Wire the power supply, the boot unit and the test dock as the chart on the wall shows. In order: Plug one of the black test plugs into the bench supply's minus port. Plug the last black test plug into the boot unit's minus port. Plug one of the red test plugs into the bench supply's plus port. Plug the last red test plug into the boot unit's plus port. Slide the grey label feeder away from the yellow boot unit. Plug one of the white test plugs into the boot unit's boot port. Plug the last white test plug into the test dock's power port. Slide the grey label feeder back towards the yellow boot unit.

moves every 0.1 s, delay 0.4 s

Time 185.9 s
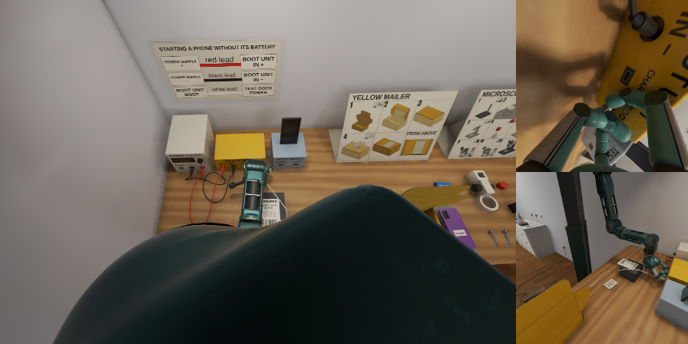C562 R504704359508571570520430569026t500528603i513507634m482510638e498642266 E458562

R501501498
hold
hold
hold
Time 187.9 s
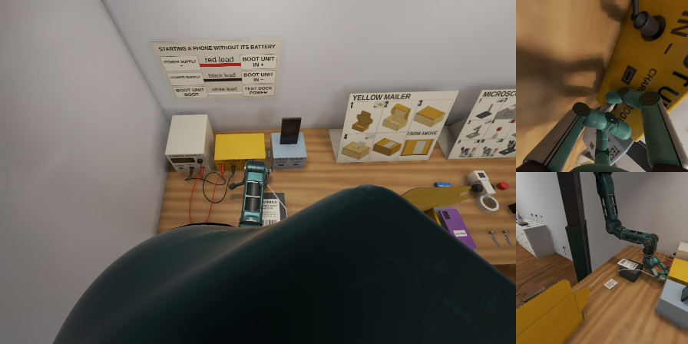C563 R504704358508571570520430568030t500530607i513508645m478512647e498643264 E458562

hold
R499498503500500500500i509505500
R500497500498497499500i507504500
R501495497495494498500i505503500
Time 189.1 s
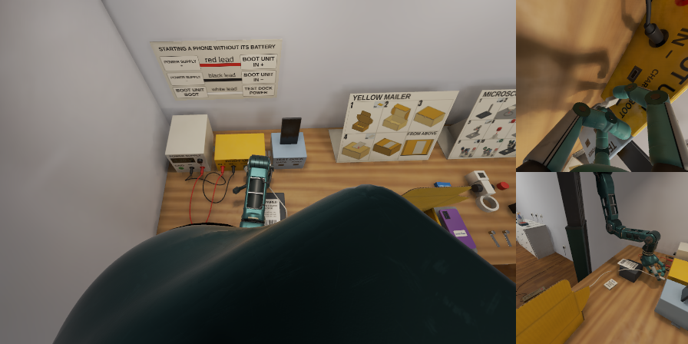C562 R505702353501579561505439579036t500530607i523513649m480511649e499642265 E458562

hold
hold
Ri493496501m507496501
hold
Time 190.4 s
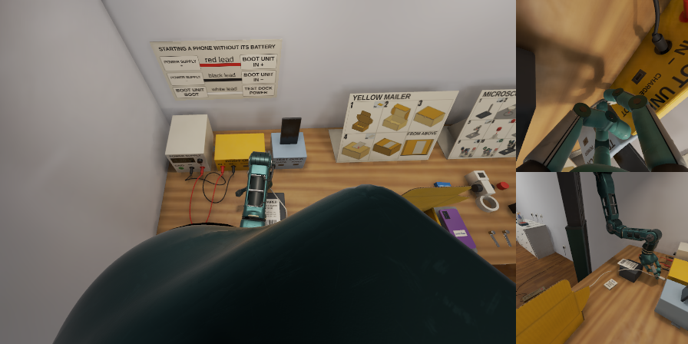C563 R506701350498583556496444583019t500530607i510506653m490506653e499642267 E458562

Ri495497498m504498497
Rm505497496
Rt500500501i496497499m506496496
Rm507496496
R499500501t500501501i497498499m508495496
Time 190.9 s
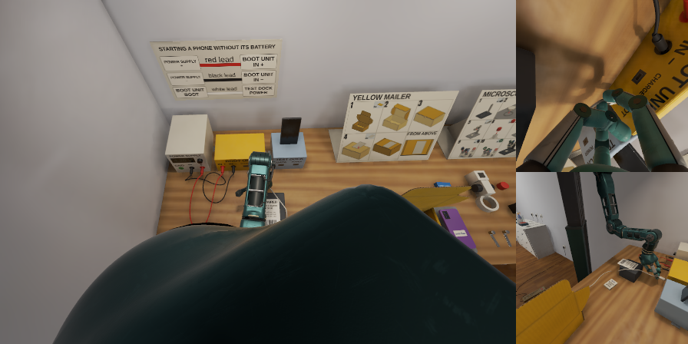C563 R506701350498583556496444583017t500529604i509505652m490506653e499642267 E458562

R498500503t500501502i498499499m509495496
R498501505
R499501507
R498501509t500499497i501501500m500500501
R498500510
R498500512t500499498i502501500m498501502
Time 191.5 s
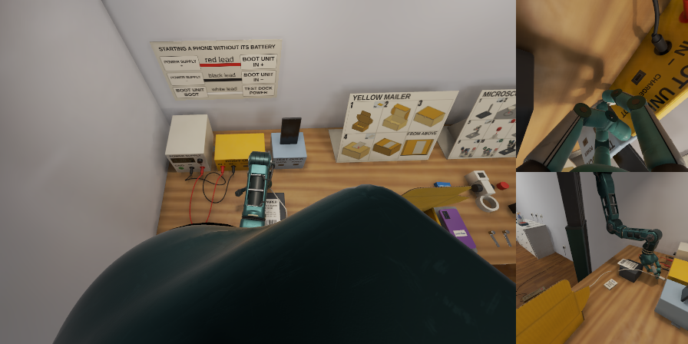C562 R506701350498583556496444583017t500529605i508505653m491505652e499642267 E458562

R499499513m497502503
R499499515t500500501i502501502m496502503
R499499516m495503503
R498499515
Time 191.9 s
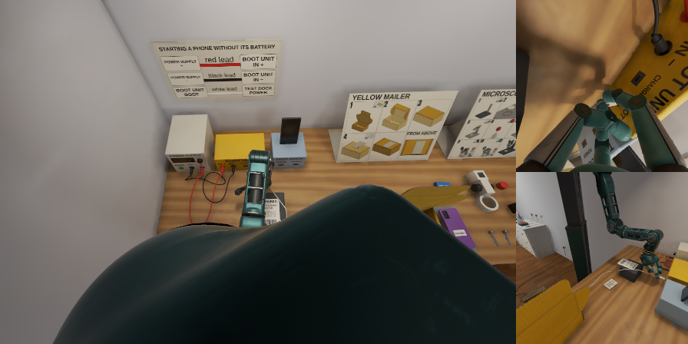C562 R505701352498583555496445583016t500529604i509505652m492505652e499641269 E458562

hold
Rt500501501i501500500m499500500
Rt500500499m499501501
Rt500500498i502501501m498501501
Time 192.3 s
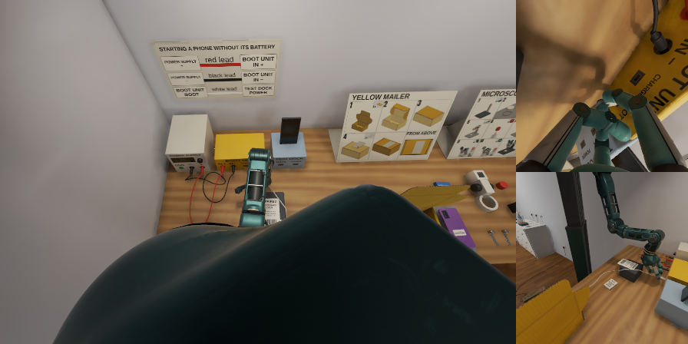C562 R505702353498584554496445584016t500529604i508505652m492505652e499641272 E458562

Ri502501502m497502502
Rm497502503
Ri503502503
R499498512
R499498510
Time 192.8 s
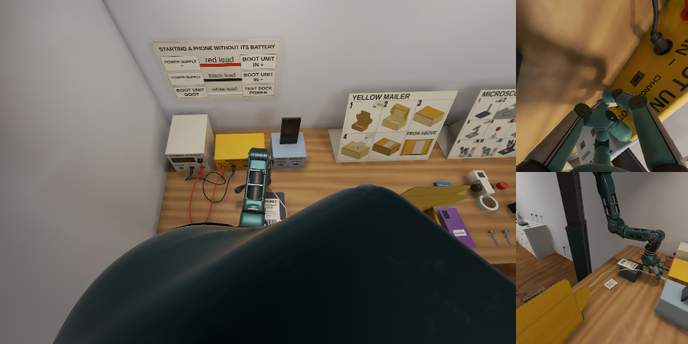C562 R505702353498584554497446584016t500529603i508505652m492505652e499641272 E458562

R500498507
R500499504
R499499502t500500503i500500499m499500500
R499499502t500499500m500500499
Ri499500497m500500498
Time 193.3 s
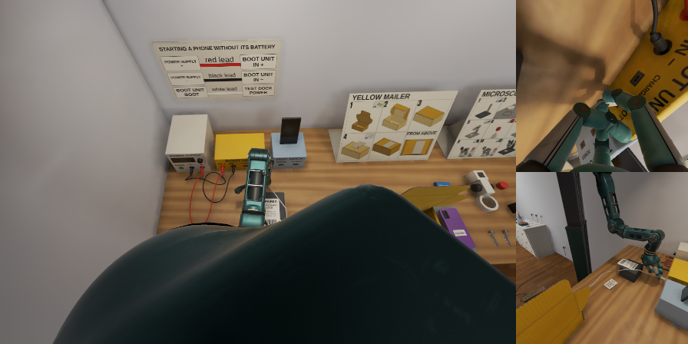C562 R505702353498584555496445584016t500529603i509505653m492505653e499641271 E458562

Rm501500498
Ri499499498
Rt500501501i498499500m502499500
Ri507504499m493504499
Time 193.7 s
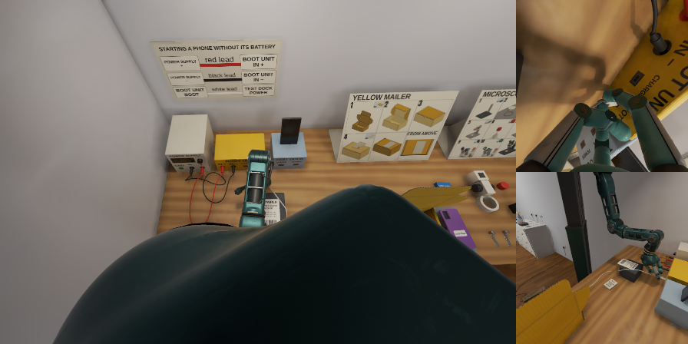C563 R505702352498583555496444583017t500528604i509505653m491505653e499641269 E458562

Rt500501501
Rt500501501
Rt500501502i508504500m494504499
Rt500500501m493504499
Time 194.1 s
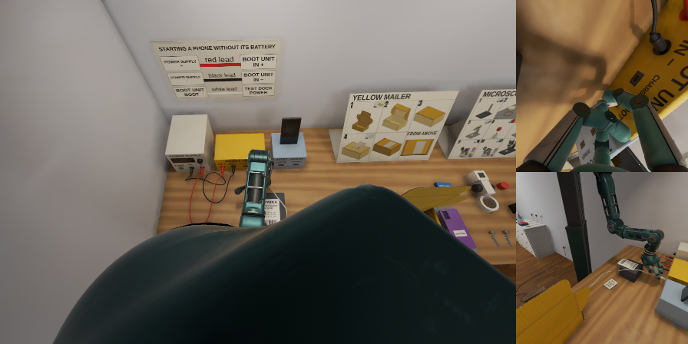C562 R505702352498583556497444583017t500528603i509505651m491505652e499641269 E458562

Rt500499498i503502501m492505500
Ri500500501m497502502
Ri499499502m501500503
Rm503498502
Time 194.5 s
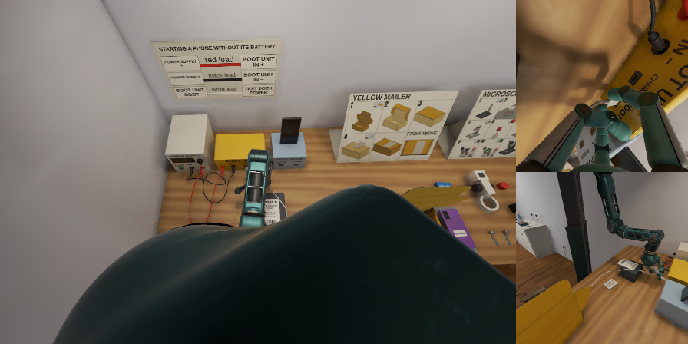C563 R505701352498583556496444583030t500530605i518510650m484509649e499641269 E458562

hold
Rt500500501m501499501
Rt500500502
Rt500501502
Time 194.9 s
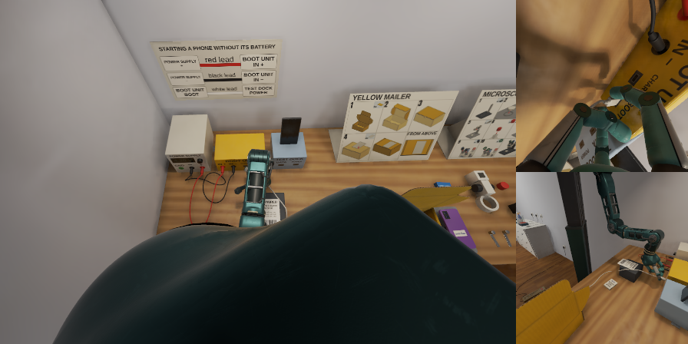C563 R505701352498583556496444583034t500529603i519511652m479512651e499641269 E458562

R500498500t500490513i513507498m488507498
R501489499503504500500t500464528i512507489m488507488
R503478497506510500500t500454528i507504484m493504484
R510468489508513500500t500464518i501500487m499500487
R518463482509514500500i495497494m506497494
R525467475509515499500i492495499m508495499
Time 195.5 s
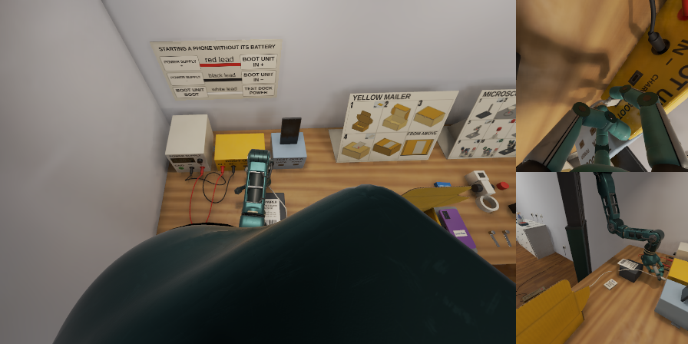C563 R505701352498583556496444583034t500527608i521512652m479512652e499641269 E458562

R530474470508515498500t500494501i490494500m510494500
R534482468508515498500t500499500i495497500m505497500
R536489467507515498500t500502499i500500499m500500499
R537495467505515497500t500506498i499499498m501499498
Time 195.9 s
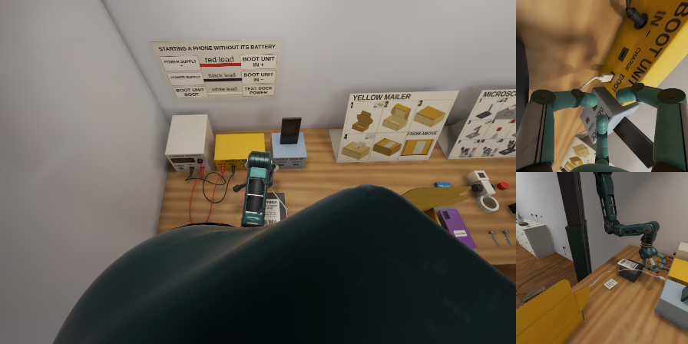C563 R510688348509576564511435576036t500482636i526515637m474515637e499644260 E458562

R538498467504515497500t500501500i498499500m502499500
R538500467503515498500t500499500i497498499m503498499
R538502467502515498500t500502498i493496496m507496496
R537504467501515498500t500501500i499500500m501500500
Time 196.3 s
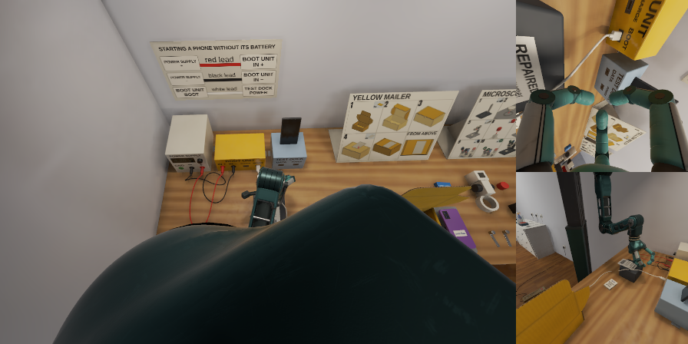C563 R525679335526568569525427563025t500480636i518511637m482511637e498646245 E458562

R535506466500515499500t500502499i498499499m502499499
R535508467499515500500t500498502i503502503m497502503
R536510468499515501500
R536511469498515502500
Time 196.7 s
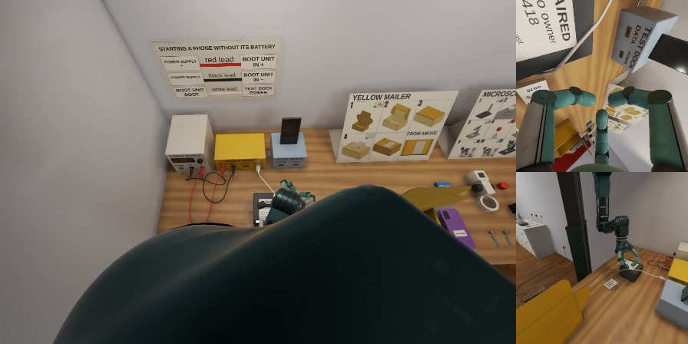C562 R542679320543564564536423553019t500482635i515509635m485509635e494646236 E458562

R537512469497515503500
R537514469496515504500
R537515469496516505500
R537517470496516506500
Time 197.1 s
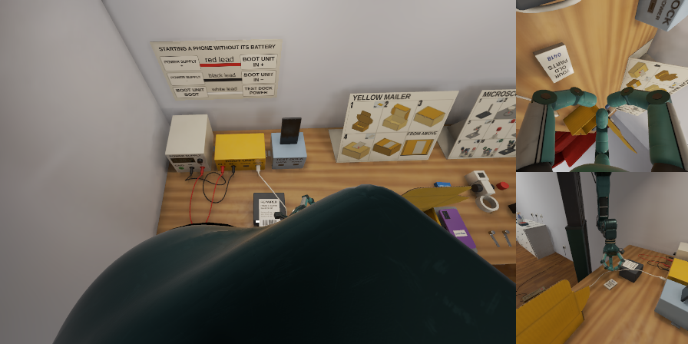C562 R558682305555564553547423544020t500482636i516509636m484509636e491646235 E458562

R535518472496515507500
R530518475496515507500
R525518478497515508500
R518515486497512507500
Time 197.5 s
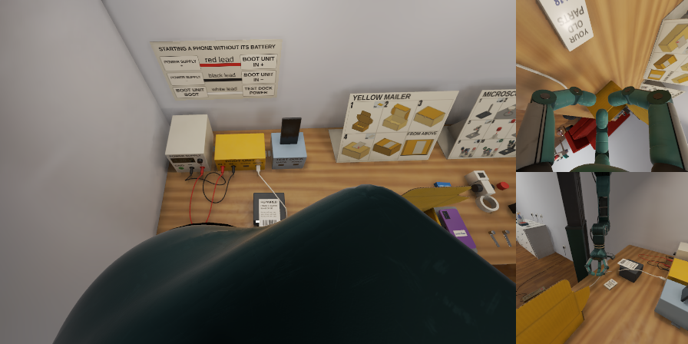C563 R575688291561570536561429535021t500481636i516509636m484509637e496646240 E458562

R511512493498508504500
R505507497499504502500
hold
hold
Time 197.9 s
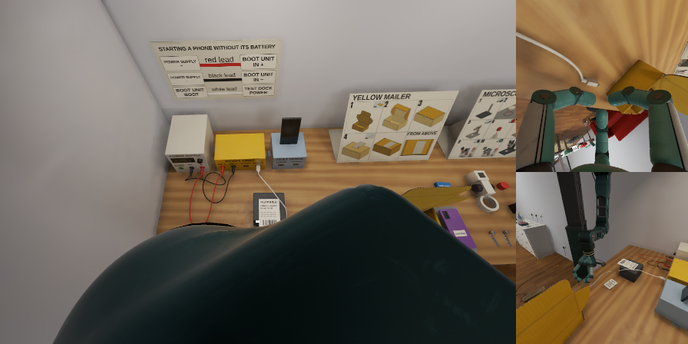C563 R588697279559578519575438523021t500481636i516509637m484509637e507645245 E458562

hold
Rt500504506
Rt500506507
Rt500511501
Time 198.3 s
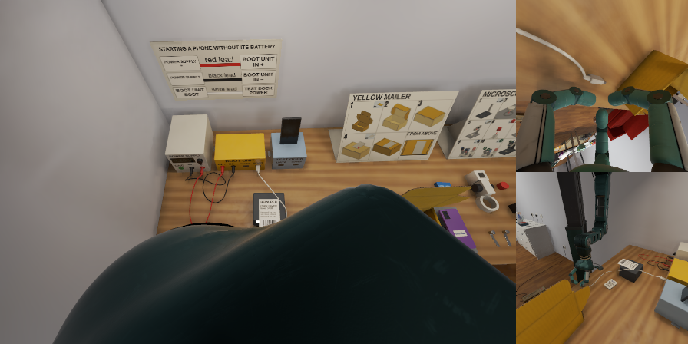C563 R592700277557581513579442518021t500481636i516509637m484509637e512644247 E458562

Rt500518490
Rt500518490
Rt500517488
Rt500516487
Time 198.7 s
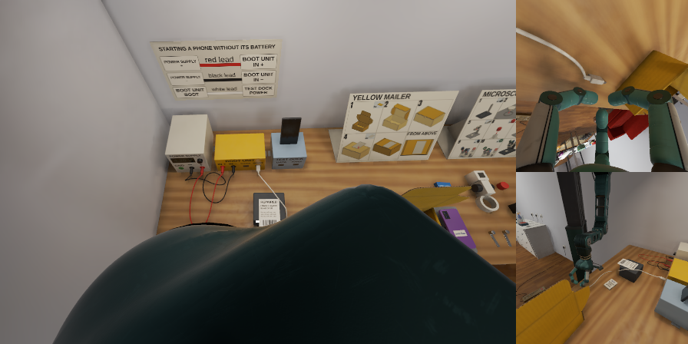C563 R592700277557581513579442519018t500486642i516509637m484509637e512644247 E458562

Rt500515486
Rt500513486
Rt500512487
Rt500510488
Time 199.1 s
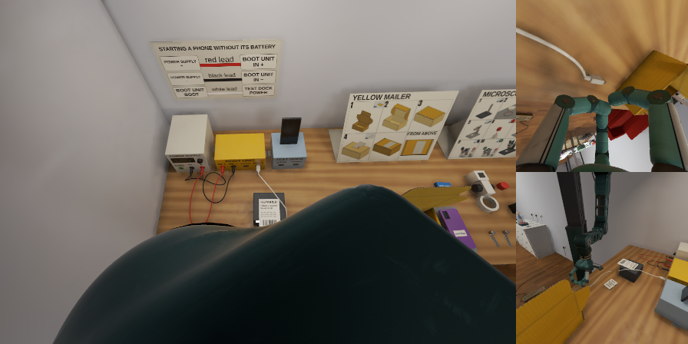C563 R592700277557581513579441519014t500508629i516509637m484509637e512644247 E458562

hold
R500501499
R500507495500500501500
R500513491499500502500
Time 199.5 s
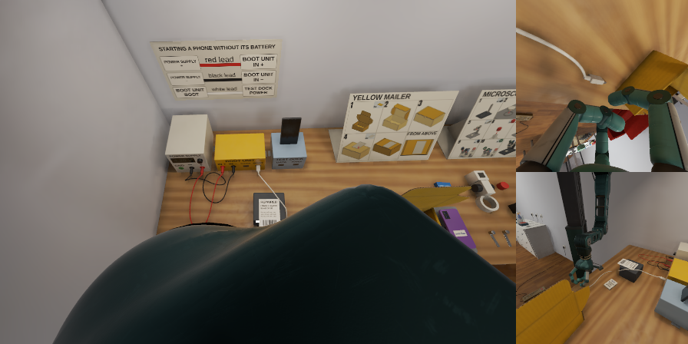C563 R592700277557581513579442519025t500525612i516509637m484509637e512644247 E458562

R499516491499500503500
R499516494
R500511499t500499498
R499506503t500499497
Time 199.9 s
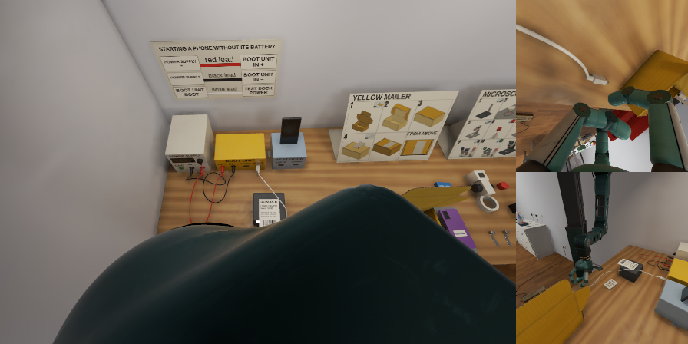C563 R592702275556582513580442519028t500529606i516509637m484509637e512644247 E458562

R499502506502499501500
R499501507504499501500
R499500507505500501500
R498500506505500501500t500500501
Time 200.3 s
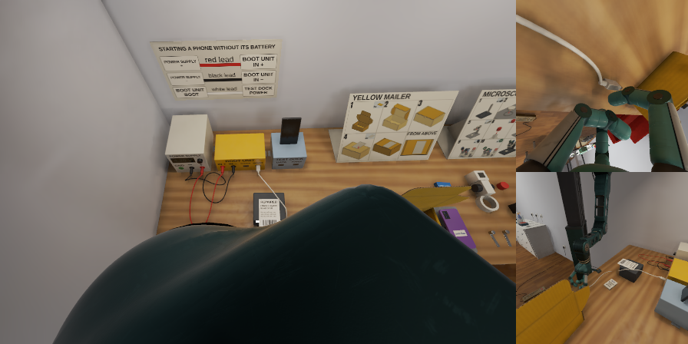C562 R591708274554583512581444519028t500529605i516509637m484509637e513644247 E458562

R499502505506500501500
R499503504506500502500t500501502
R499504503506500502500t500501502
R498505503506500502500
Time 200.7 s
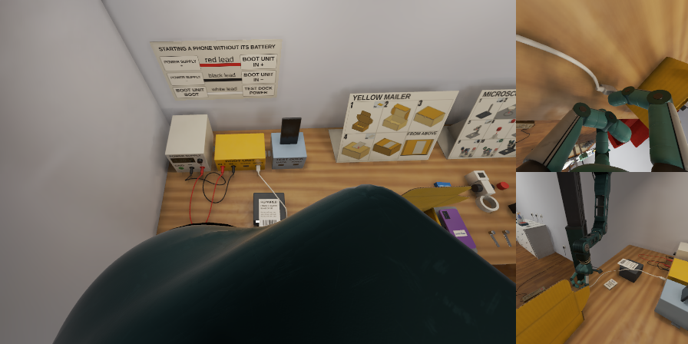C562 R591709277553583518581444516028t500528603i516509636m484509637e513644247 E458562

R498506502505500502500t500500498
R500505502505500501500t500499497
R500502502t500499498
hold
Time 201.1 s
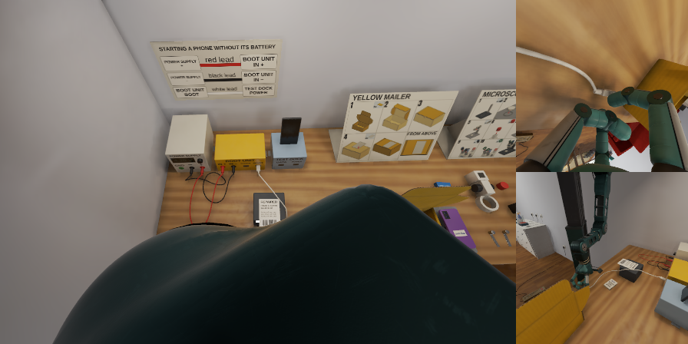C562 R591709279552582525582444511028t500529606i516509635m484509637e513644246 E458562

hold
Rt500500501
hold
Rt500501502
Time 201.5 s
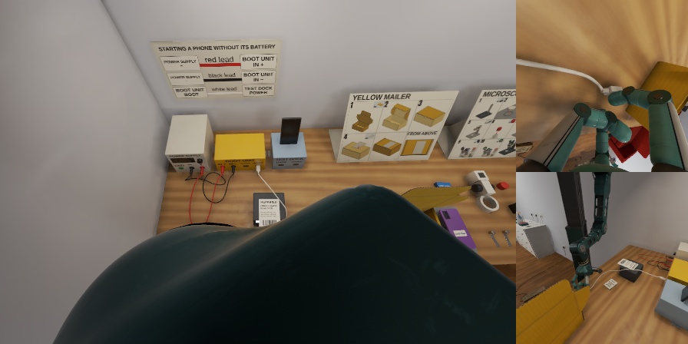C563 R590711279550581530583445508028t500529603i517510636m484509637e513644246 E458562

Rt500501502
R502497500495498499500
R504495500489495498500t500499498
R503495502486494496500
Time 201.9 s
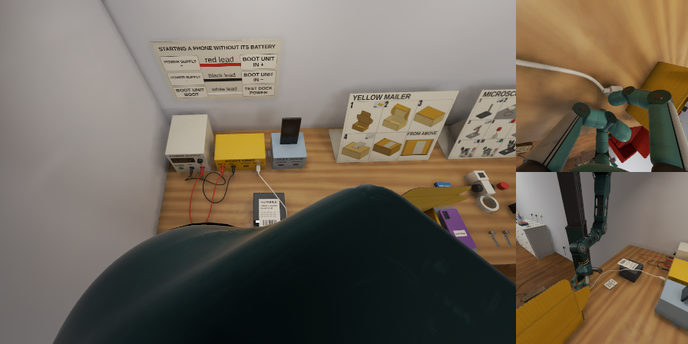C563 R590711279550581530583445508028t500529604i517510636m484509637e513644246 E458562

R501496503485494495500
R499498503487496496500
R499499502490499497500
R499501501494500498500t500501501
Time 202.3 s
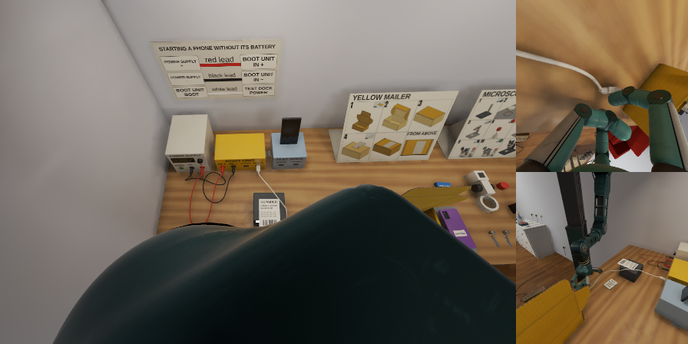C562 R591709279551583524581445518028t500529604i517510637m484509637e514644247 E458562

R500503501
R500503502501500501500t500501502
R499503503503500501500t500500502
R499503503506500502500t500500501
